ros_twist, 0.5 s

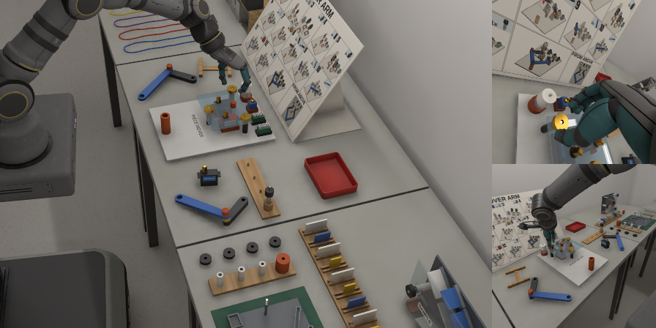R 577 165 80, 0 1 -100, 82 -58 -1, 37, tips 13 14 104, 18 64 105, 3 64 105. Camera 353 -1159 1134, 14 69 -71, 99 -16 4

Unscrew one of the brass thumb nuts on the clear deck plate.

twist: {linear: {x: 0.000, y: 0.002, z: -0.024}, angular: {x: 0.01, y: 0.00, z: -0.24}}
gripper: {position: 0.037}
thumb: {thumb_x: 0.000, thumb_y: 0.000, thumb_z: 0.000}
index: {index_x: 0.000, index_y: 0.000, index_z: 0.000}
middle: {middle_x: 0.000, middle_y: 0.000, middle_z: 0.000}
